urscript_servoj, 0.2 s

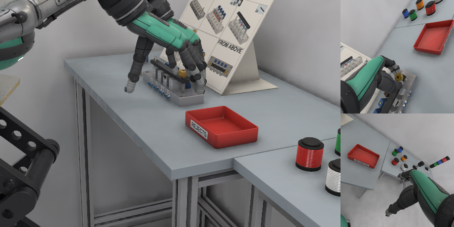R joints 86 73 -66 142 -115 80 -121, 410 -170 187, 0 0 -100, 99 17 0, 96, tips 15 -12 123, 21 106 124, 4 106 125, -13 107 122, -28 104 102. L joints 117 82 -119 130 56 -53 51, 461 257 86, 0 0 -100, -99 15 0, 20, tips 15 -28 124, 24 -63 125, 6 -63 125, -10 -40 60, -21 -40 54. Torso joints 219. Camera 410 -1021 466, 1 93 -36, 100 -1 2
servoj([1.4954, 1.2786, -1.1527, 2.4800, -2.0053, 1.3984, -2.1140]) # right
rq_move(0) # right
set_thumb([0.015, -0.012, 0.123]) # right
set_index([0.021, 0.106, 0.124]) # right
set_middle([0.004, 0.106, 0.125]) # right
set_ring([-0.013, 0.107, 0.122]) # right
set_little([-0.028, 0.104, 0.102]) # right
servoj([2.0415, 1.4342, -2.0809, 2.2693, 0.9798, -0.9238, 0.8957]) # left
rq_move(201) # left
set_thumb([0.015, -0.028, 0.124]) # left
set_index([0.024, -0.063, 0.125]) # left
set_middle([0.006, -0.063, 0.125]) # left
set_ring([-0.010, -0.040, 0.060]) # left
set_little([-0.021, -0.040, 0.054]) # left
set_torso([0.219])

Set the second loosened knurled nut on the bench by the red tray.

servoj([1.4952, 1.2799, -1.1525, 2.4806, -2.0050, 1.3973, -2.1142]) # right
servoj([2.0204, 1.3749, -2.0578, 2.3025, 0.8731, -1.0804, 1.1928]) # left
rq_move(242) # left
set_thumb([0.016, -0.047, 0.119]) # left
set_index([0.023, -0.055, 0.123]) # left
set_middle([0.005, -0.052, 0.121]) # left
set_ring([-0.010, -0.041, 0.057]) # left
set_little([-0.021, -0.041, 0.052]) # left
